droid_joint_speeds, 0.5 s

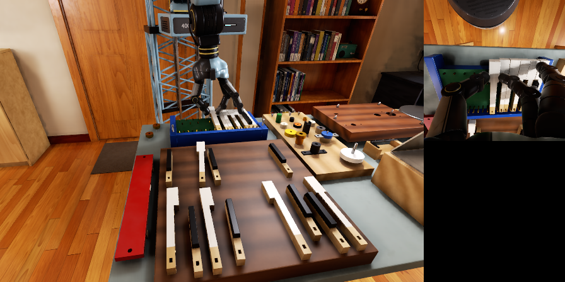R joints 20 42 7 136 -7 3 -82, 472 -74 36, 0 8 -100, 27 96 8, 17, tips 0 -22 175, 30 94 176, 0 18 178, -30 95 176. Torso joints 580. Camera 1136 -387 337, -78 37 -51, 42 91 1

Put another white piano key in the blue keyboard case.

[-0.01, 0.00, 0.00, 0.00, 0.00, 0.00, 0.00, 0.87, 0.000, -0.027, 0.009, 0.000, 0.000, 0.000, 0.000, 0.040, 0.016, 0.000, 0.000, 0.000, 0.000]
